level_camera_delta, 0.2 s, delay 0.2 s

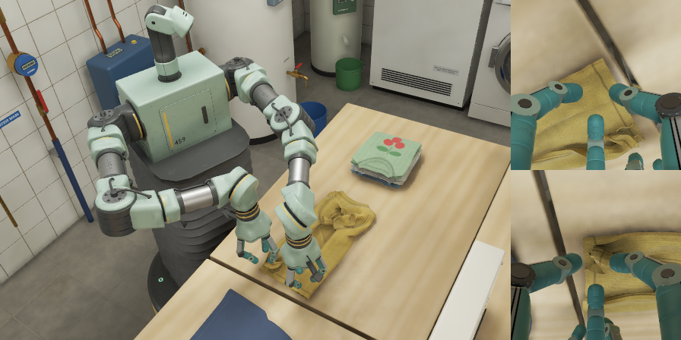R -77 1041 857, 16 98 -7, 92 -12 36, 31, tips 0 -24 146, 20 12 147, -20 12 147. L 22 1040 778, 4 100 4, -62 5 -78, 31, tips 0 23 146, 20 -12 147, -20 -12 147. Base. Camera 1900, -6 65 75, 100 9 0

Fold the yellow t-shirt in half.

R499520500504515498501t500500500i500500500m500500500 L497520495501502499500t500500500i500500500m500500500 B500500500
